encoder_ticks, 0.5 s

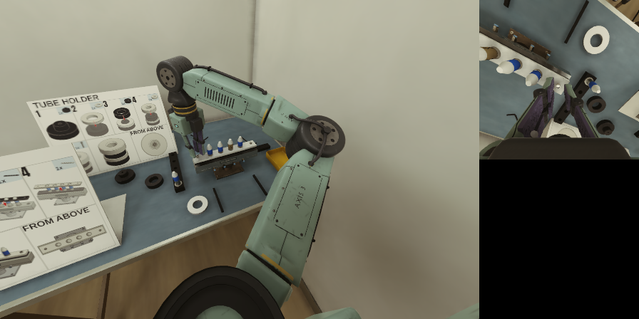R joints 53 105 -71 102 109 -105 -162, 691 5 135, 0 0 -100, -59 81 0, 18. Torso joints 619. Base. Head -16 43. Camera 236 -23 494, 70 -20 -68, -28 -96 0
2649,3240,1237,3208,3287,858,203,18,619,0,0,2048,1865,2536

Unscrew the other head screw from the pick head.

2690,3360,1204,3149,3386,895,789,18,618,0,0,2048,1865,2536
